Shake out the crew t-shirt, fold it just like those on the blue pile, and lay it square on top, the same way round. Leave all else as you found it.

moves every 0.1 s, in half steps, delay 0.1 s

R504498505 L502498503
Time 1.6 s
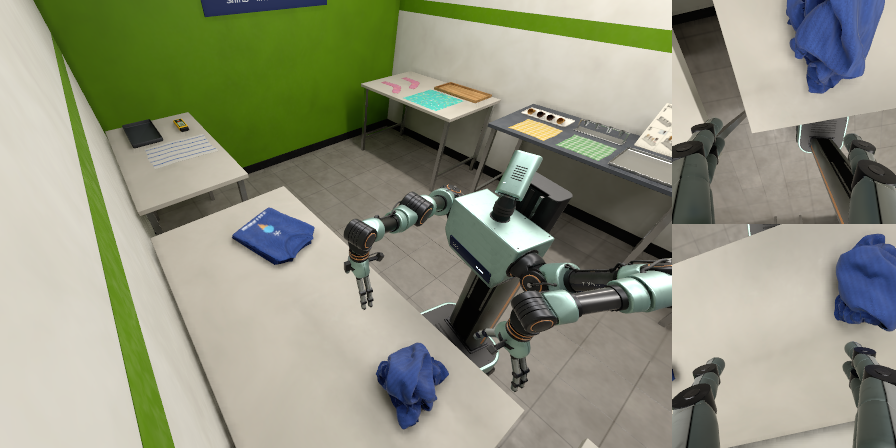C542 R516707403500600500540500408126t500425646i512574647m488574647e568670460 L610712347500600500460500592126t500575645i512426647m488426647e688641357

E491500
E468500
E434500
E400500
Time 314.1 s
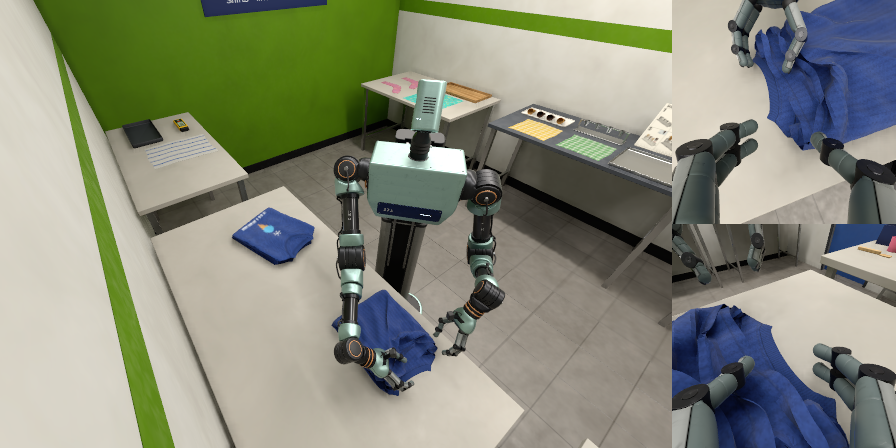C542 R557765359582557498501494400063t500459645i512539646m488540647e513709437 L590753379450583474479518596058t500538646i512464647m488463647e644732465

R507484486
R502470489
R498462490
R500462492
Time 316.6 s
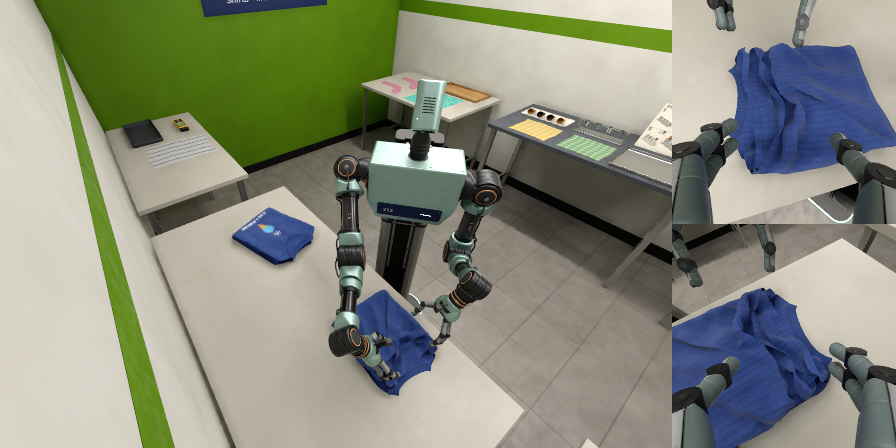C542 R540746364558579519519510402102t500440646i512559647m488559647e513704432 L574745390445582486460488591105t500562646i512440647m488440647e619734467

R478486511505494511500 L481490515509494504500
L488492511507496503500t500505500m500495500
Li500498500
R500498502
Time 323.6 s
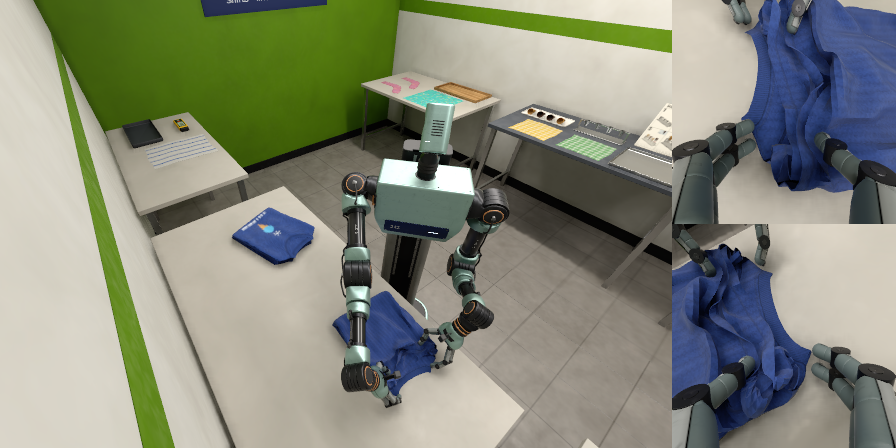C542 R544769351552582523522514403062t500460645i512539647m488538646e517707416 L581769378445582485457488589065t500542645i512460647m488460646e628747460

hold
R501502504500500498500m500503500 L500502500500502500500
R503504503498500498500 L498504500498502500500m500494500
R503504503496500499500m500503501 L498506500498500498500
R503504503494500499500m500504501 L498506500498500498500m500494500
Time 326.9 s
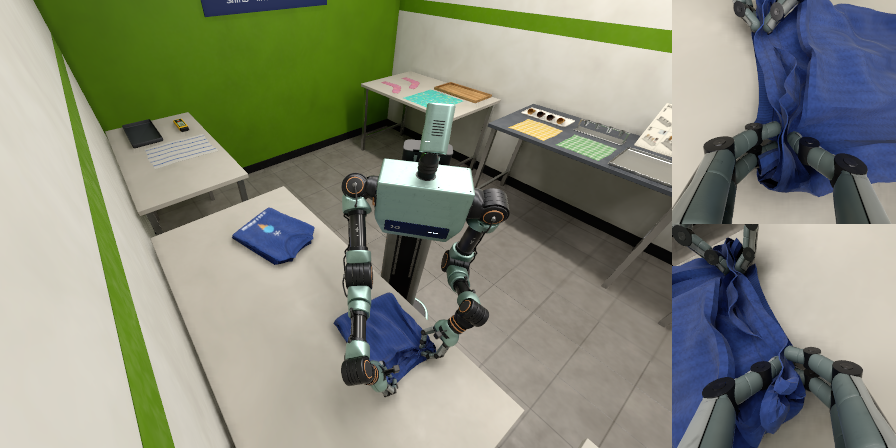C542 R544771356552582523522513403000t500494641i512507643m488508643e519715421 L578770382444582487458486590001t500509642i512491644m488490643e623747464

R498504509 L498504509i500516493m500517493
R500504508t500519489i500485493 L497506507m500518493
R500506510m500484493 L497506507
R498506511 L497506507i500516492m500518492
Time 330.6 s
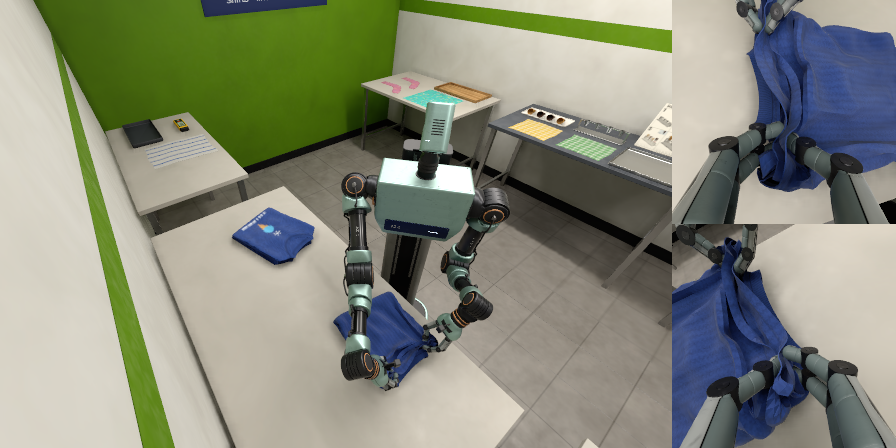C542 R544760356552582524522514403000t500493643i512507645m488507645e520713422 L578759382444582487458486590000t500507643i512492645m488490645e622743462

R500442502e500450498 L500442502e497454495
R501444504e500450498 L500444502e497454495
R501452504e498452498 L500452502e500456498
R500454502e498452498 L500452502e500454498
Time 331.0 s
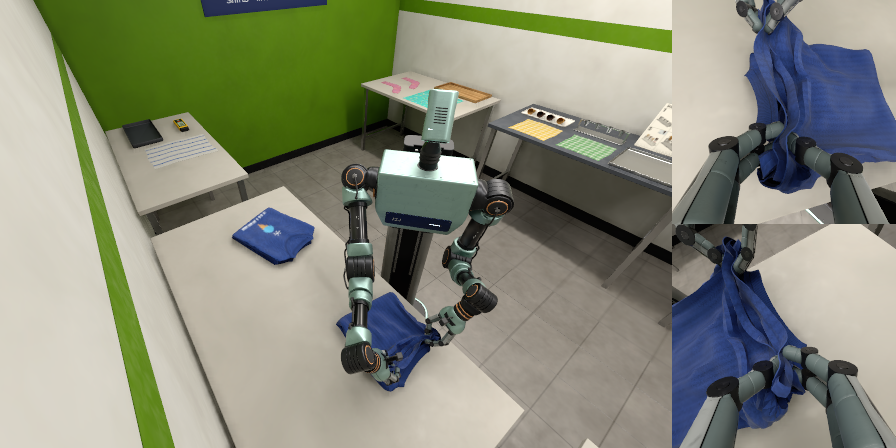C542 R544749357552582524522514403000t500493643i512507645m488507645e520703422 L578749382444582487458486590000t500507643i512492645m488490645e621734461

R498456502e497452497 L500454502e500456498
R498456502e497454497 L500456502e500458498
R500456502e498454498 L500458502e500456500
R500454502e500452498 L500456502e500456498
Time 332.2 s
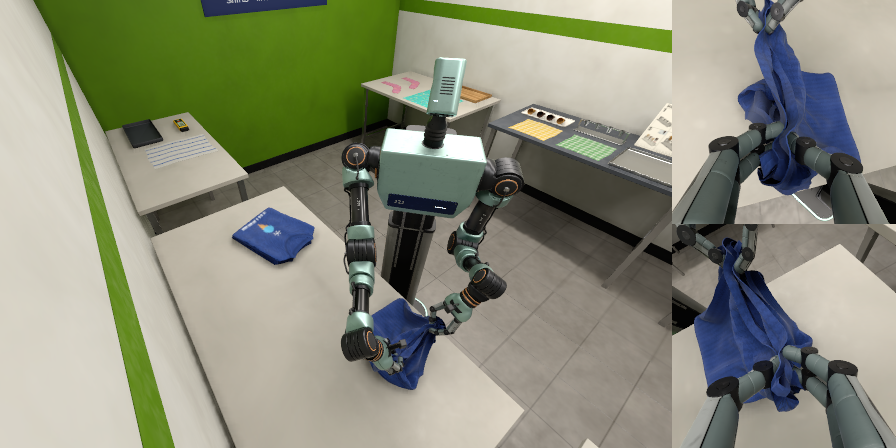C542 R544733356552582524521514403000t500493643i512507645m488507645e520687422 L578733382444582487458486590000t500507643i512492645m488491646e622717462

hold
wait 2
B500502500
B499511500
B497525500
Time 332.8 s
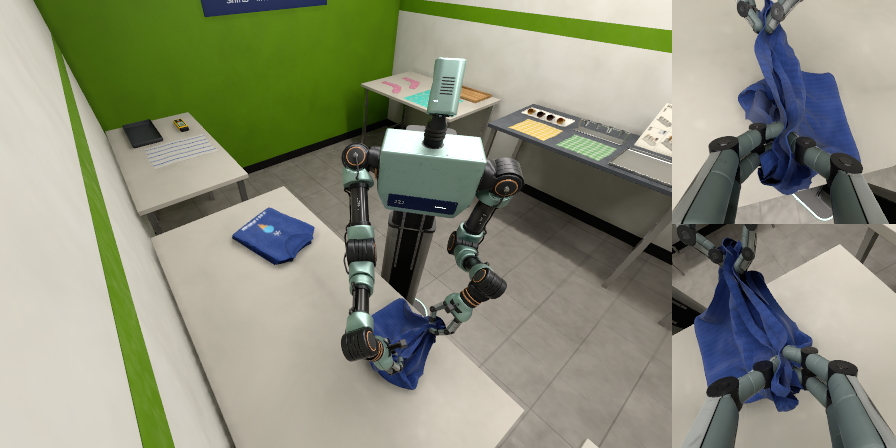C542 R545733356552582524522514403000t500493643i512507645m488507645e521687422 L579732382445582487458486590000t500507643i512492645m488491646e623717462

B496537500
B496538500
B497529500
hold
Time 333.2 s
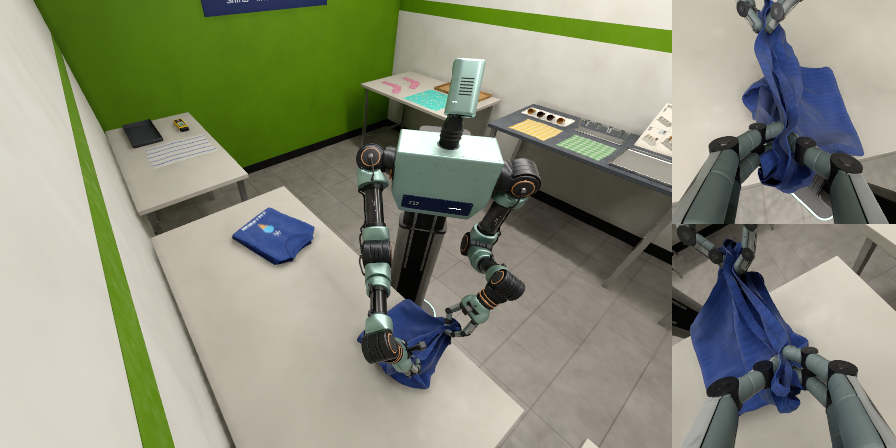C542 R559733355552582524521514403000t500493643i512507645m488507645e532687421 L594733381444582487458486590000t500507643i512492645m488491646e635717460

L484496503
hold
hold
hold
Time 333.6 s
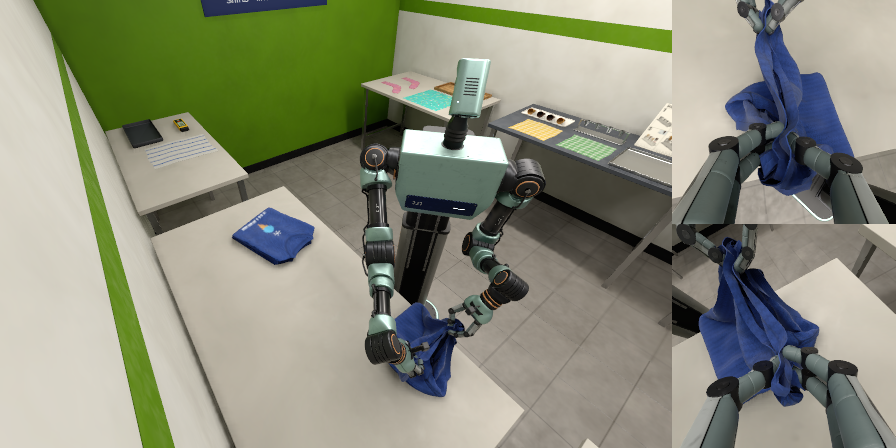C542 R558733355553582523521514403000t500493643i512507645m488507645e535687421 L592732381445582487458486590000t500507643i512492645m488491646e637717460

hold
hold
hold
hold
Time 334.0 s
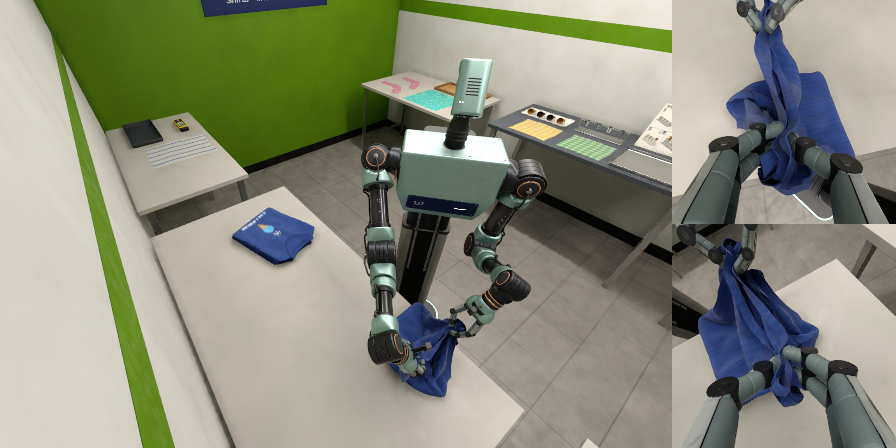C542 R561733355552582524521514403000t500493643i512507645m488507645e535687421 L595732380444582487458485590000t500507643i512492645m488491646e637717460

hold
hold
hold
R503504503e500504498 L502504502e502508498
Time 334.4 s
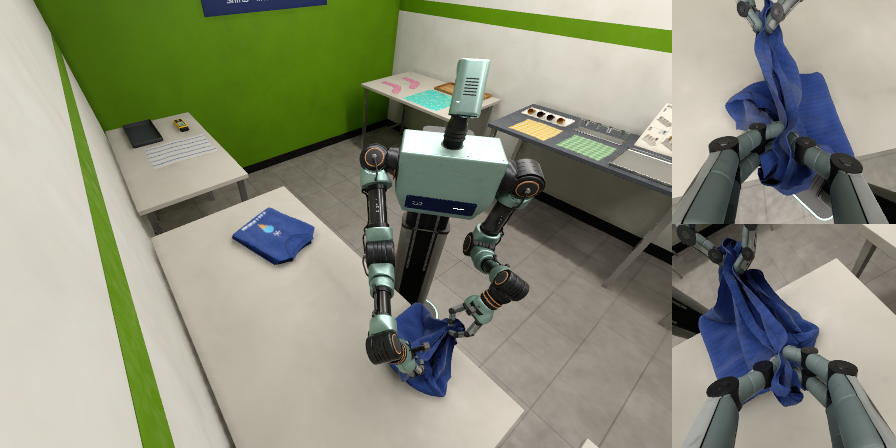C542 R560733355552582524521514403000t500493643i512507645m488507645e535687421 L594732381444582487458486590000t500507643i512492645m488491646e637717460

R501518504e500518498 L500518502e502522498
R498536502e500532498 L498536502e502536498
R498550502e497540497 L498550502e502544502
R500552502e497542497 L500552502e502546502
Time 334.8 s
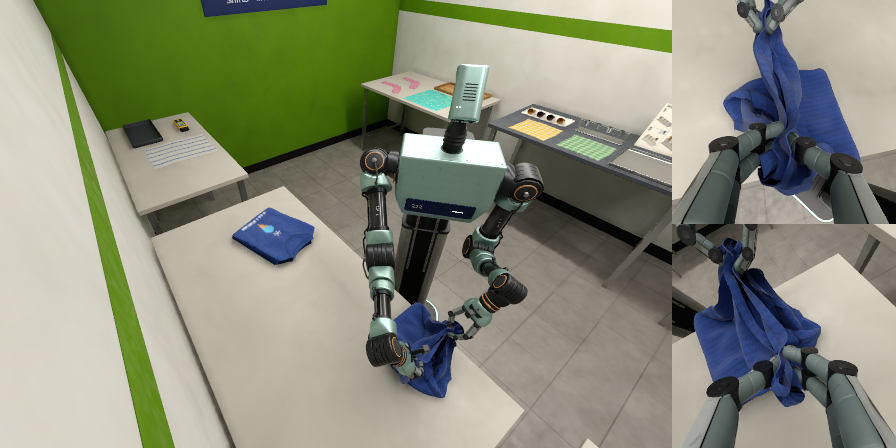C542 R560738355552582524522514403000t500493643i512507645m488507645e535691421 L594738381444582487458486590000t500507643i512492645m488491646e637721460

R500548502e500542498 L500548502e502546500
R500544502e500542498 L500544502e502544498
R500542502e500542498 L500544502e500544498
R500540502e500542498 L500542502e500544498
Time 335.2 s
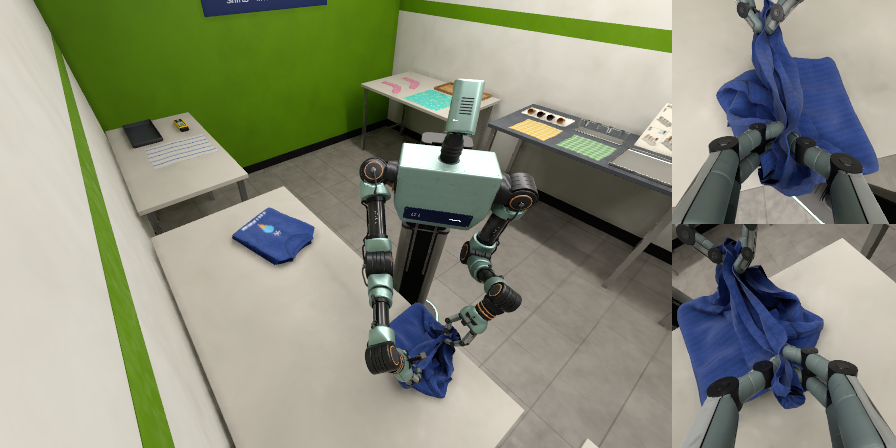C542 R560750355552582523521514403000t500493643i512507645m488507645e535702421 L594749380444582487458486590000t500507643i512492645m488491646e638732461

R500530502e500542498 L500532502e497544495
R501516504e500528498 L500516502e496532493
hold
hold
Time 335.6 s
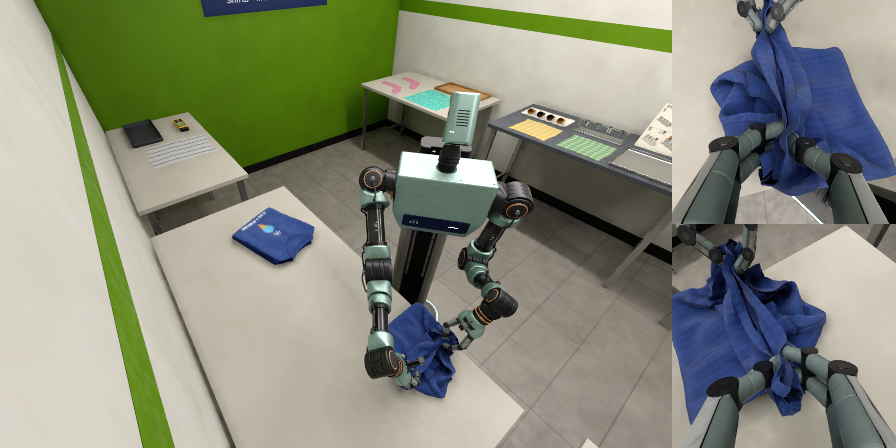C542 R560754355552582524521514403000t500493643i512507645m488507645e535708421 L594754380444582487458486590000t500507643i512492645m488491646e637738460

hold
hold
hold
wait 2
L502498502499506504500
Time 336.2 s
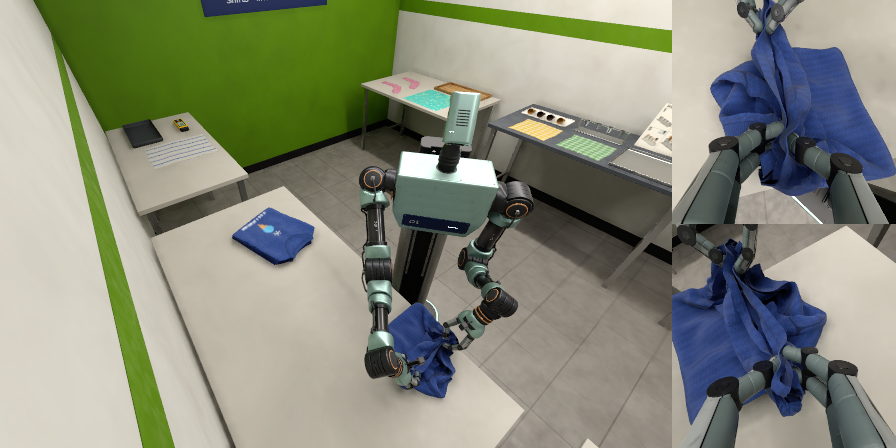C542 R560754355552582524522514403000t500493643i512507645m488507645e535708421 L594754380444582487458486590000t500507643i512492645m488491646e637738460

L506498501500512508500
R500498502 L508500498500516510500
L508500498500516510500
L506500499500514508500
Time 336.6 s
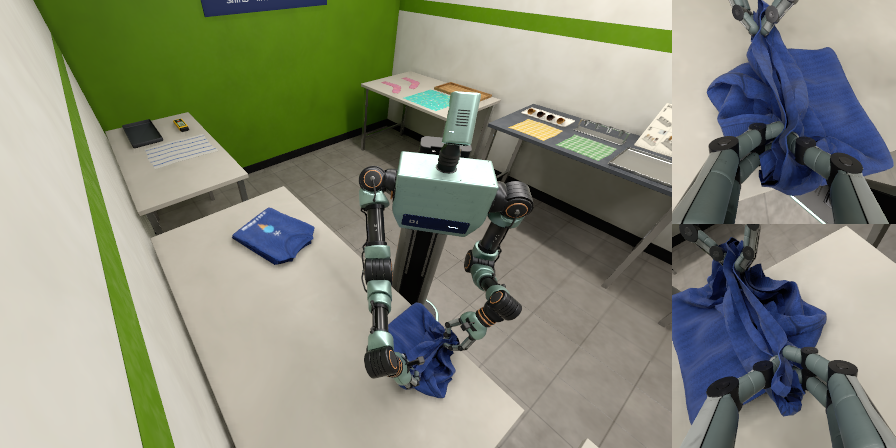C542 R560754355552582524521514403000t500493643i512507645m488507645e535708421 L595754380439579492466484593000t500507643i512492645m488491646e647739456

L506498501500514508500
L506498501500514510500
L508500498500514510500
L508500498500516510500
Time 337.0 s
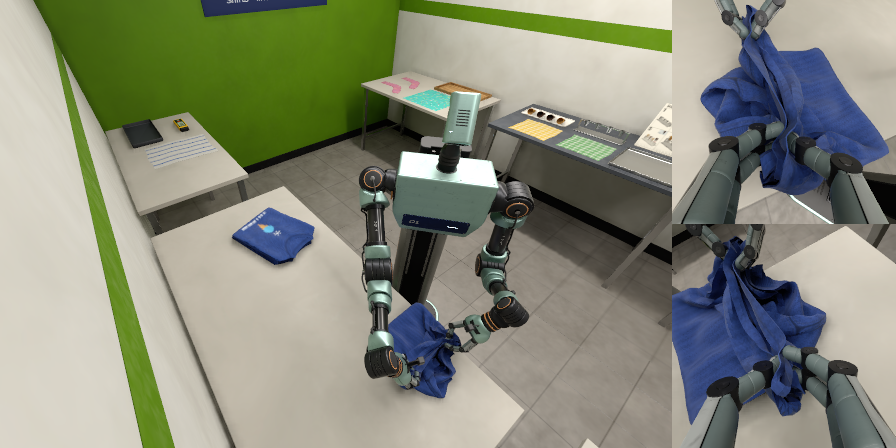C542 R560754355552582523521514403000t500493643i512507645m488507645e535708421 L596754380435576498475482595000t500507643i512492645m488491646e653739453

L508498498500514508500
L504498501499508506500
Li500508497
hold
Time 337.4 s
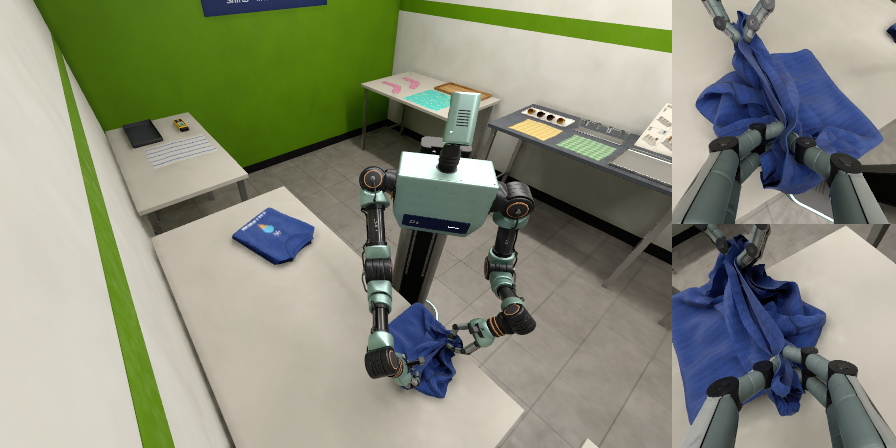C542 R560754355552582524521514403000t500493643i512507645m488507645e535708421 L597754379430571504485481597000t500507643i512492645m488491646e660738450

hold
hold
L498498500
L494498501500502498500 B500501503
L484498502500504498500 B500502507
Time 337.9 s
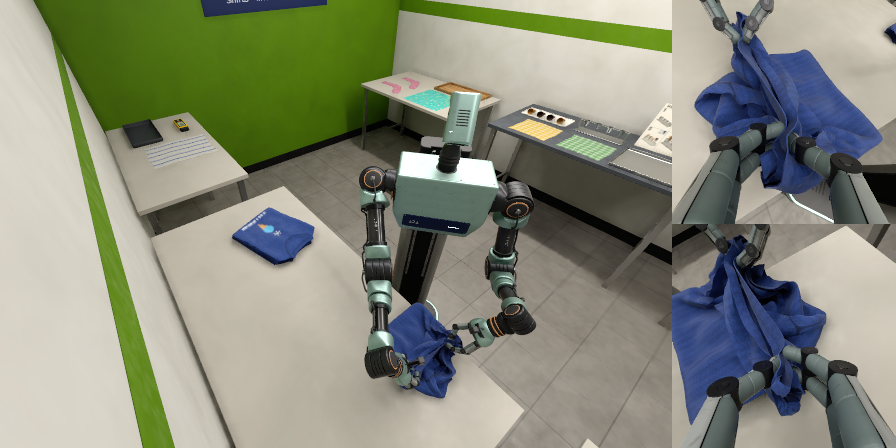C542 R560754355552582524521514403000t500493643i512507645m488507645e535708421 L597754379430571504485481597000t500508643i512493645m488491646e660738450

L476498501500506500500 B499503512
L469498500500506500500 B499503516
L465498501500508500500 B499504518
L460498502500508500500 B499505520
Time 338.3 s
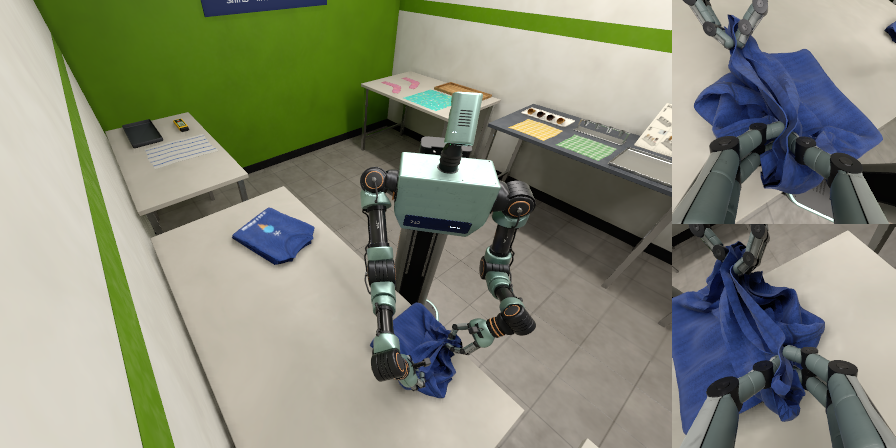C542 R565754354551582525524514404000t500493643i512507645m488507645e539708419 L597754379431572504486481597000t500508643i512493645m488491646e654738450

L460500501500508500500 B499505520
L464498502500508500500 B499504520
L468498503500506500500 B499503517
L474498501500504500500 B499503513
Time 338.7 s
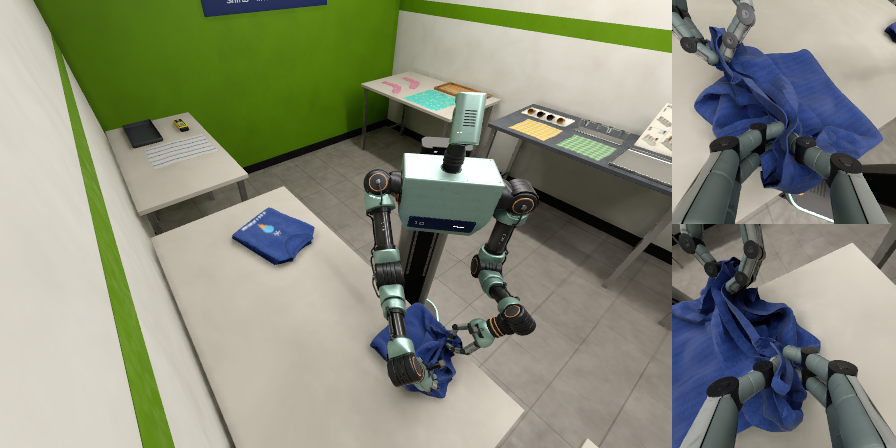C542 R574754352550582528530514406000t500493643i512507645m488507645e544708416 L597754379430572504486481597000t500508643i512493645m488491646e647738452

L482498502498502500500 B500502509
hold
hold
hold
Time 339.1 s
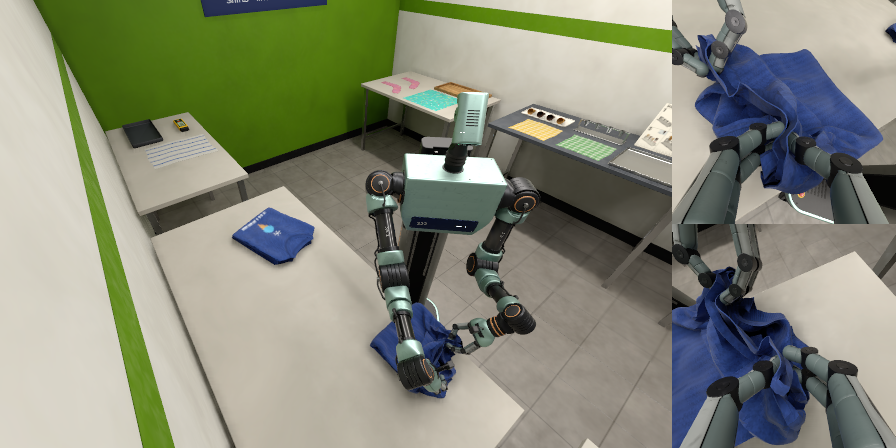C542 R579754352549582529532514406000t500493643i512507645m488507645e547708414 L598754380430572503485481597000t500508643i512493645m488491646e644738453

hold
hold
hold
hold
R500506502498498496500
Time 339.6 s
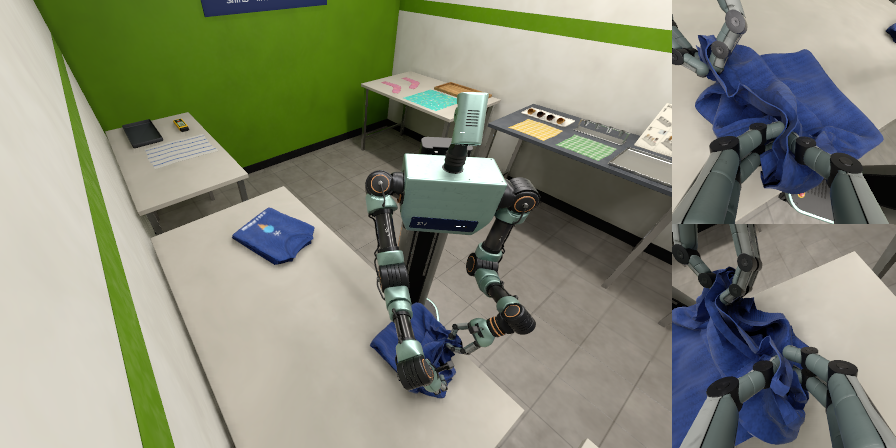C542 R579754352549582529532514406000t500493643i512507645m488507645e547708414 L597754380430572503485481597000t500508643i512493645m488491646e644738453

R500514502493496491500
R498518502491496489500
R498516500491496487500
R498516500493494489500
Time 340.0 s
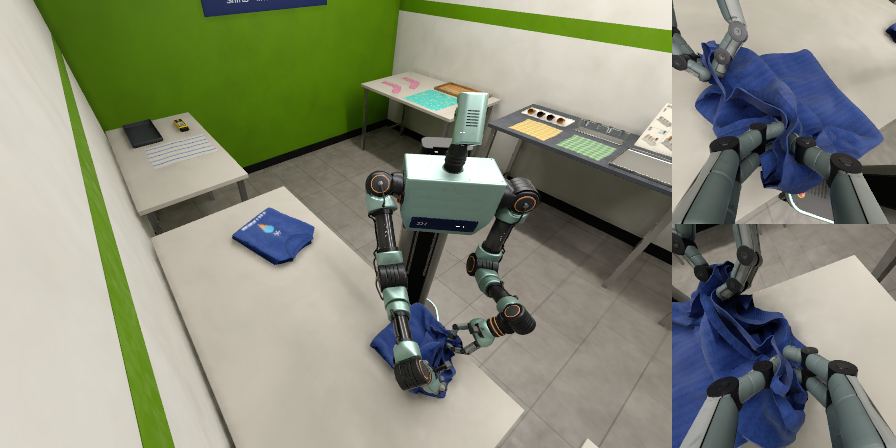C542 R579757352553581527535509407000t500493643i512507645m488507645e546710416 L597754379430572503485481597000t500508643i512493645m488491646e644738453

R500518502493494489500
R500518502491498491500
R500518504491500495500
R498516504492500497500
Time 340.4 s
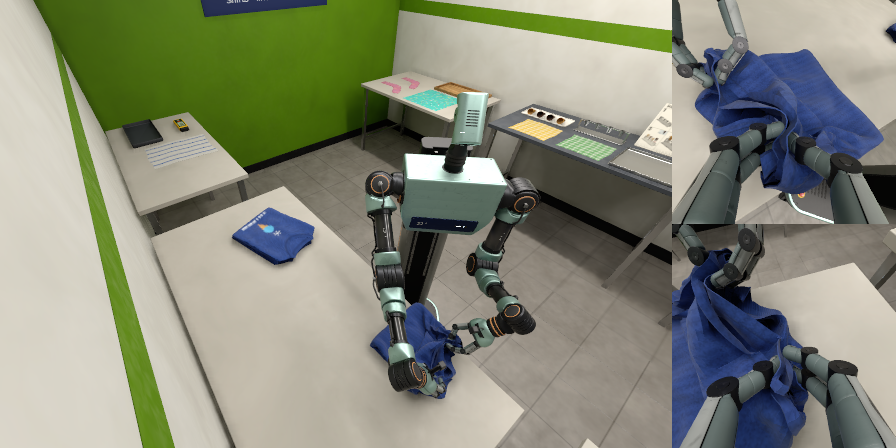C542 R579761351558578524538500408000t500493643i512507645m488507645e544712417 L597754379430572503485481597000t500508643i512493645m488491646e644738453

R500514504492500497500
R498518504492500497500
R500518504492500497500
R498518504492500497500
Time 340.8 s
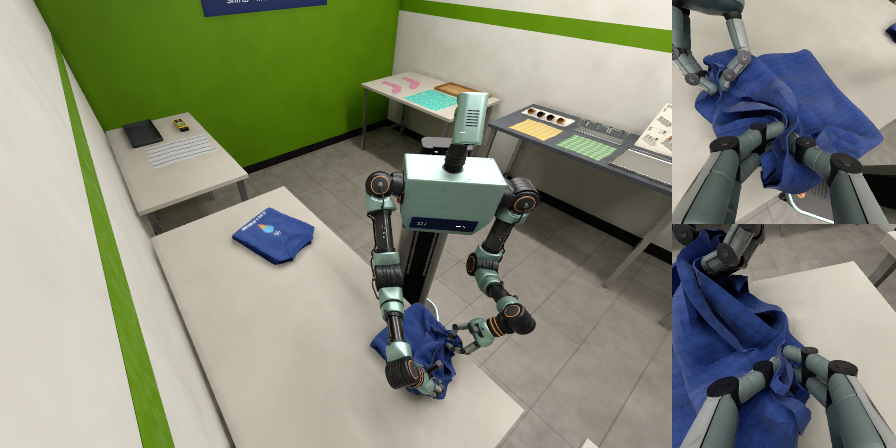C542 R579764352560578520538495408000t500493643i512507645m488507645e544714419 L597754380430572503485481597000t500508643i512493645m488491646e644738453

R500516504492500497500
R500508504492500497500t500506497i500495498m500495498
R500502504491500495500t500497500i500502500m500502500
R500498502489500495500t500492502i500507501m500507501
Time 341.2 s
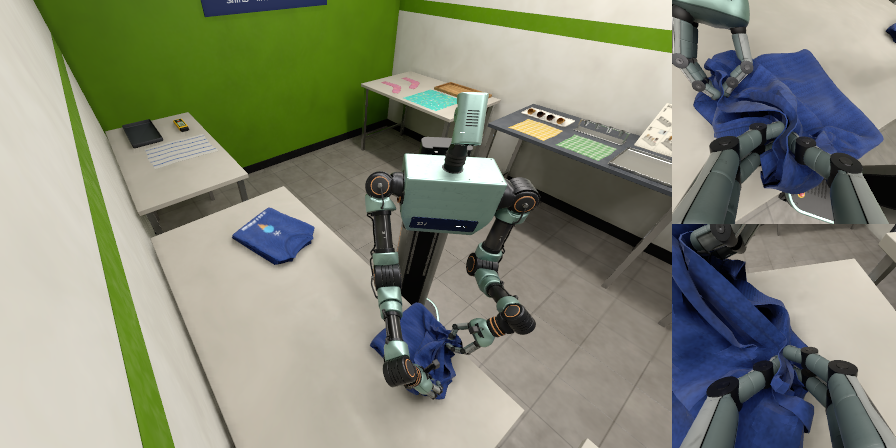C542 R579767352561577515538488408000t500493643i512507645m488507645e544718423 L597754380430572503485481597000t500508643i512493645m488491646e644738453

R500500502492500497500t500491502i500507501m500507501
R500498502492500497500t500488502i500510501m500510501
R500498502492500497500t500490502i500506501m500505501
R502498500t500488501i500507500m500506500
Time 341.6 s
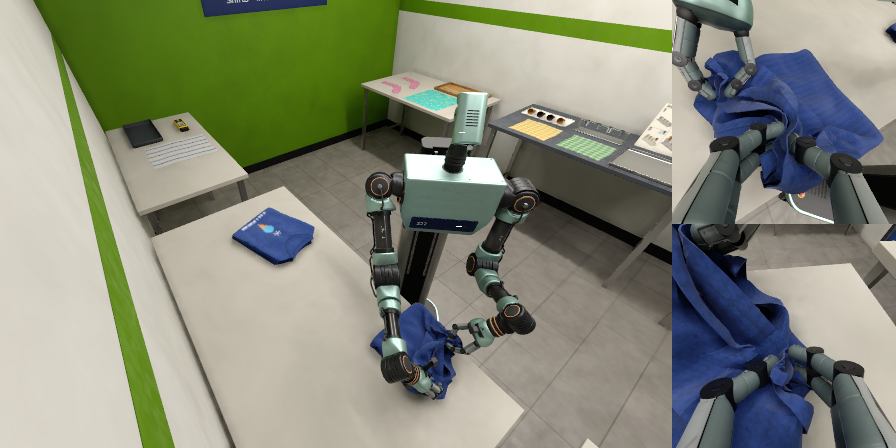C542 R579767352563577510538481409015t500483645i512516646m488516646e544720426 L597754379430572503485481597000t500508643i512493645m488491646e644738453

R504500496t500490500i500504500m500504500
R503498494502500500500t500489500i500506500m500506500
R504498496504500502500t500492500m500505500
R504498496t500491500i500506500m500506500
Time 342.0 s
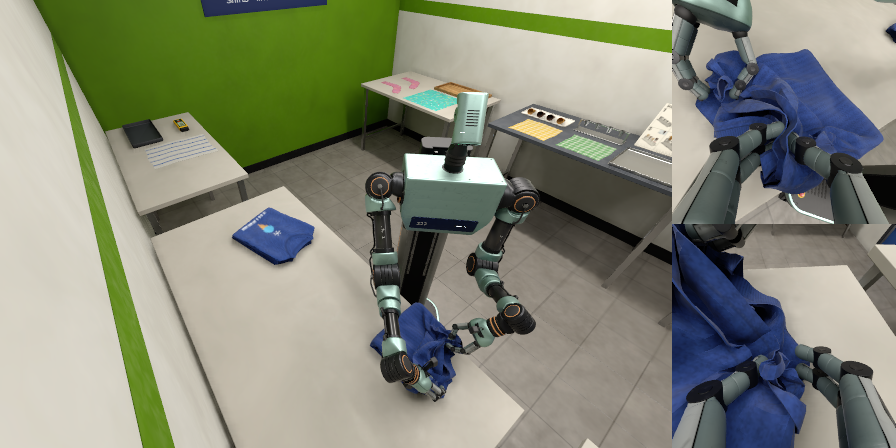C542 R580768350564576510538481409032t500472646i512522647m488521647e544719424 L597754379430572503485481597000t500508643i512493645m488491646e644738453

R504498496502500502500t500492499i500506500m500506500
R502498496502500502500t500493499i500506500m500506500
R502498496504500502500t500492499i500507500m500507500
R503498494t500494500
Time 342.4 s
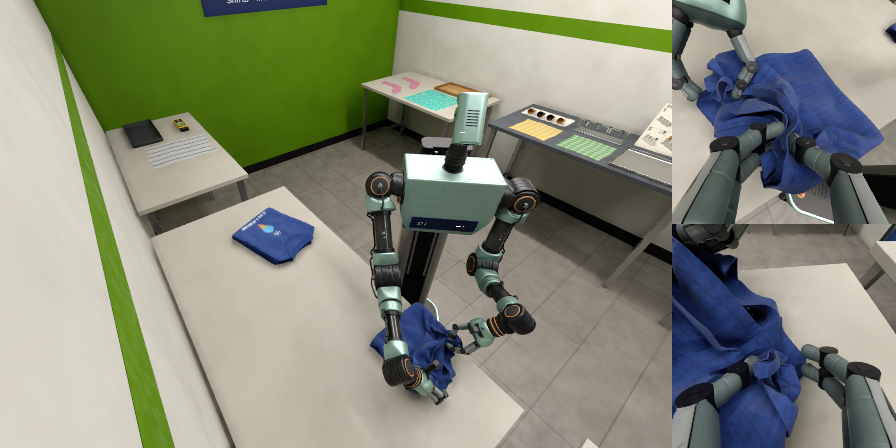C542 R580768349563577512538483409045t500465645i512527647m488527647e544717422 L597754379430572503485481597000t500508643i512493645m488491646e644738453

R504498496502500500500t500493500i500506500m500506500
R504498496502500502500
R502498496502500502500t500494500i500506500m500506500
R502498496502500502500m500505500
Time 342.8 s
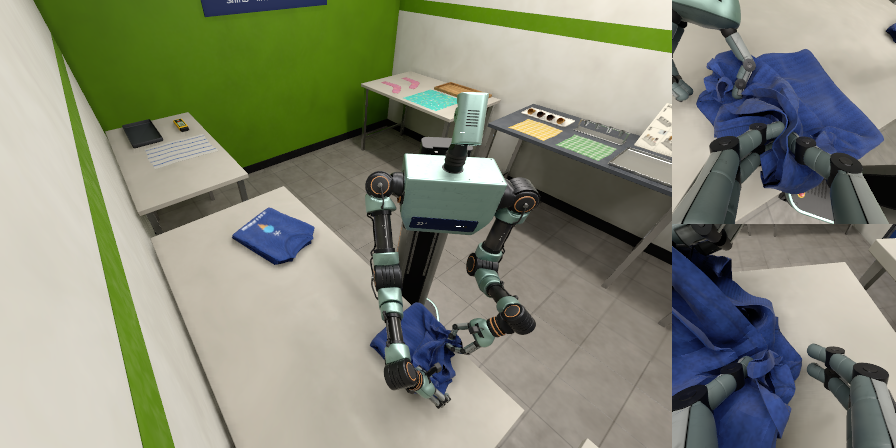C542 R581768348562577514538486409059t500458645i512534647m488534647e544714419 L597754379430572503485481597000t500508643i512493645m488491646e644738453

R501498494502500502500t500494501i500507500m500507500
R503498494502500502500t500496501i500505500
R504498496t500495501i500506500m500506500
R504498496502500502500
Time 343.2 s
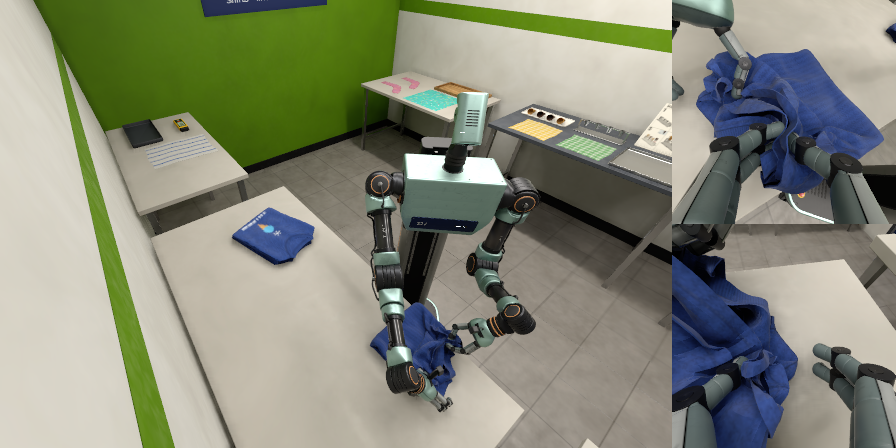C542 R581768346562577515538488408070t500453645i512540647m488540647e544711417 L597754380430572503485481597000t500508643i512493645m488491646e644738453

R502498496i500503500
R502496498502500500500t500499500
R500498502t500501500
Rt500502500
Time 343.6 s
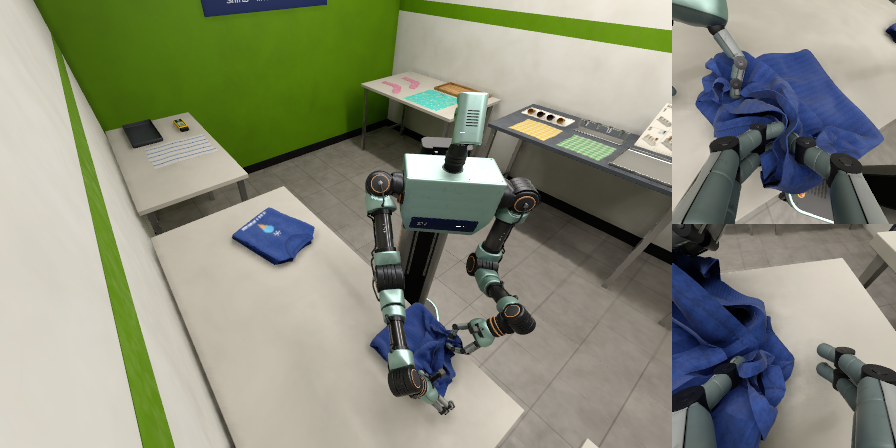C542 R582768345561577516538489408077t500450646i512544647m488544647e544708414 L597754380430572503485481597000t500508643i512493645m488491646e644738453

Rt500503500
Rt500503500
Rt500503500
hold
Rt500502500
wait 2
R500498504502498502500t500501500
R503502506504494502500
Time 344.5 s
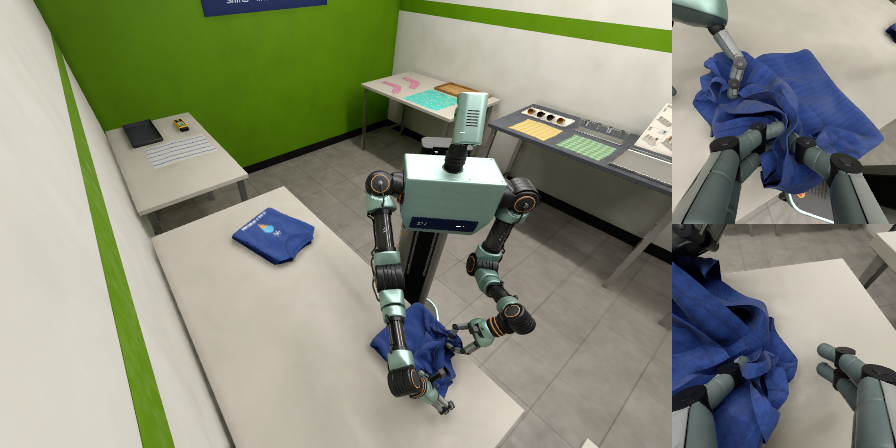C542 R582768345561577517538489408072t500454646i512544647m488544647e544708414 L597754380430572503485481597000t500508643i512493645m488491646e644738453

R505504506504490504500t500502500i500499500m500498500
R505504506504488504500t500505500i500496500m500495500
R505500506506488503500t500502500i500498500m500498500
R503500508t500501500i500499500m500501500
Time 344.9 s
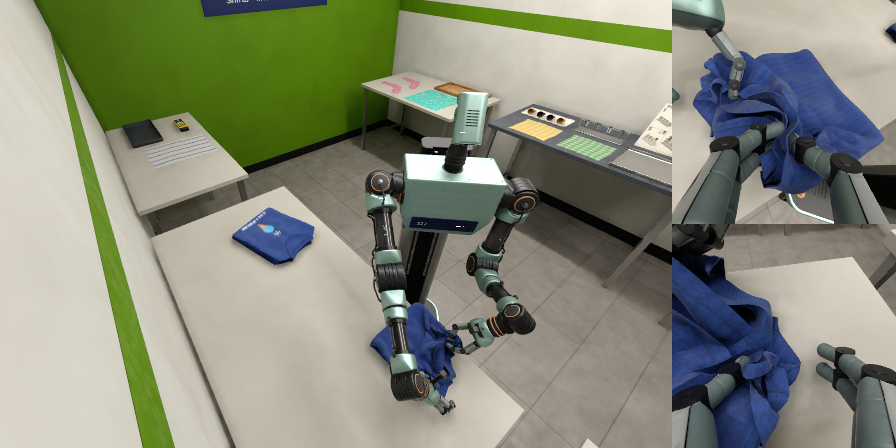C542 R582769346559578523544493410069t500456646i512543647m488542647e544702409 L597754379430572503485481597000t500508643i512493645m488491646e644738453

R501496508502496502500t500499500m500502500
Rm500501500
Rt500498500
hold
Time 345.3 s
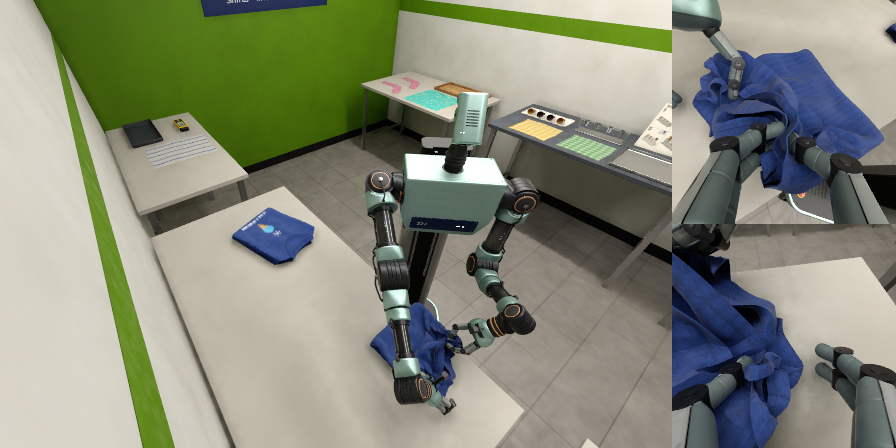C542 R583769346557578527547496412068t500457646i512542647m488542647e543693404 L597754380430572503485481597000t500508643i512493645m488491646e644738453

hold
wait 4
R498498504
hold
hold
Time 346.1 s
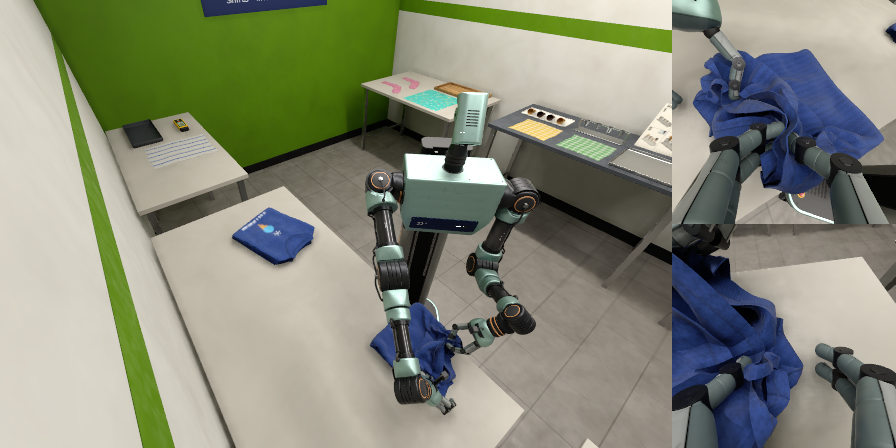C542 R583769346557578527547496412068t500456646i512542647m488542647e543692404 L597754380430572503485481597000t500508643i512493645m488491646e644738453

hold
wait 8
Re500488498
hold
hold
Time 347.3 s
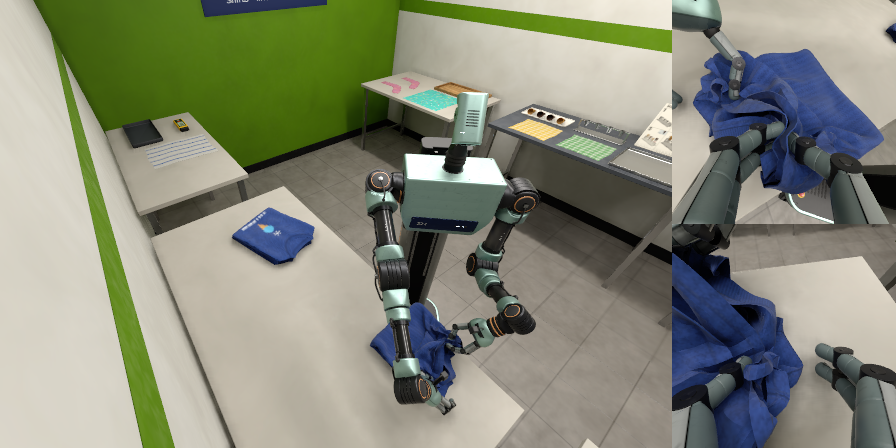C542 R583769346557578527547496412068t500456646i512542647m488542647e543691403 L597754380430572503485481597000t500508643i512493645m488491646e644738453

hold
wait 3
Re501510508
hold
hold
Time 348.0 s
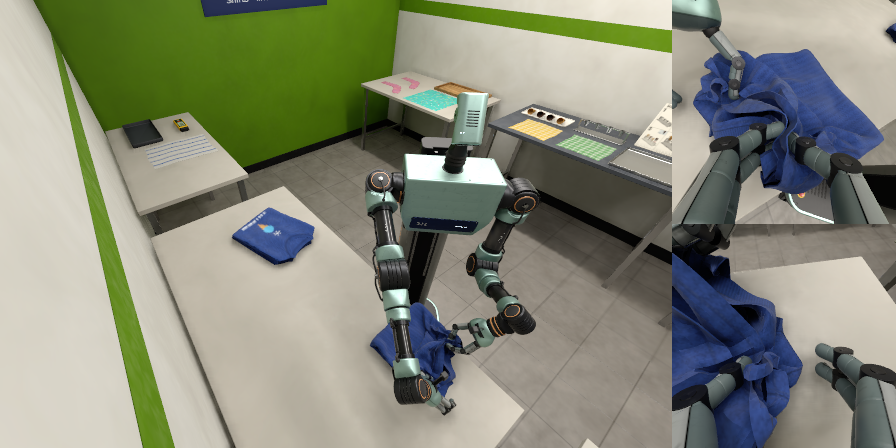C542 R583769346557578527547496412069t500456646i512542647m488542647e543692404 L597754380430572503485481597000t500508643i512493645m488491646e644738453

hold
Rt500500499i500499500
R501498508t500504500i500497500m500497500
R499500512500498500500t500503500i500498500
Rt500507500i500495500m500494500
R499498508500498500500t500501500i500499500m500499500
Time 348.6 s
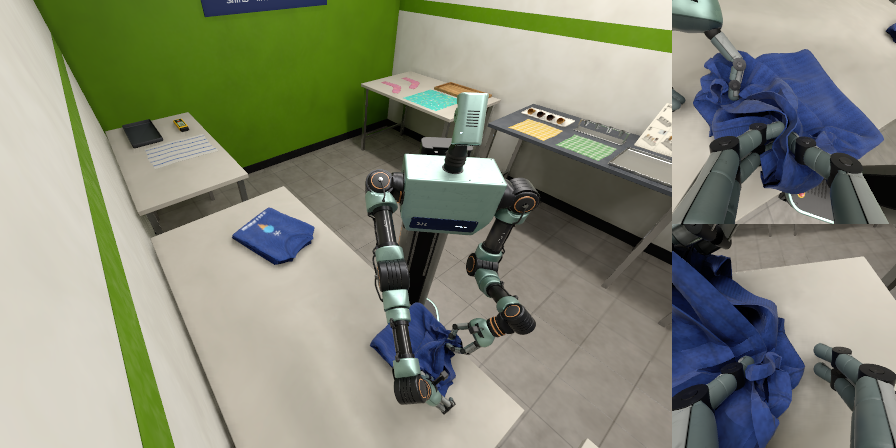C542 R583769347556578528548496412064t500459645i512540647m488540647e543693404 L597754379430572503485481597000t500508643i512493645m488491646e644738453

hold
Rt500498500
Rt500498501
hold
R501498506
R501500506498500504500t500498500
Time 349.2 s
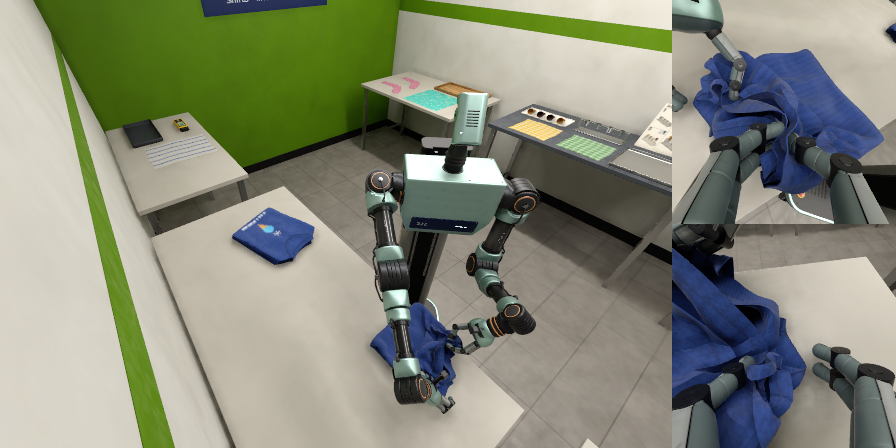C542 R583769347556578528548496413062t500460646i512539647m488539647e544693404 L597754379430572503485481597000t500508643i512493645m488491646e644738453

R501502508497502506500t500499500
R501502508495504509500
R501502508495504509500
R501502506497502508500t500499500
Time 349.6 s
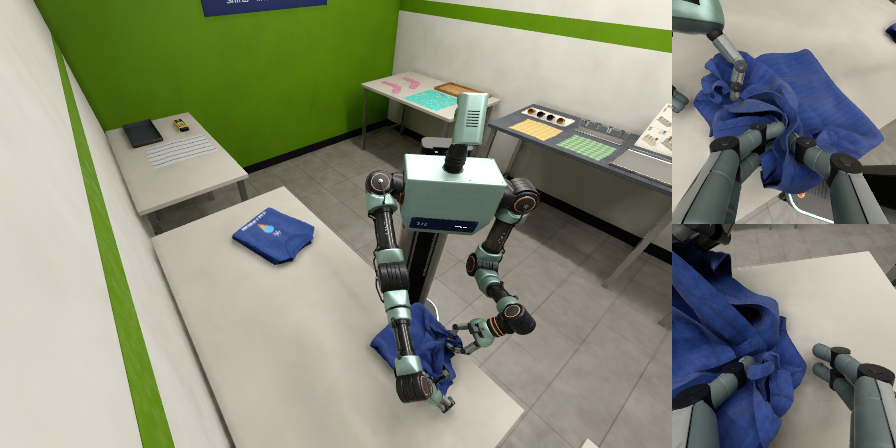C542 R583770348553581525547497412062t500460646i512539647m488539647e546703410 L597754380430572503485481597000t500508643i512493645m488491646e644738453

R501504506497502508500
hold
R500504504
R500504504
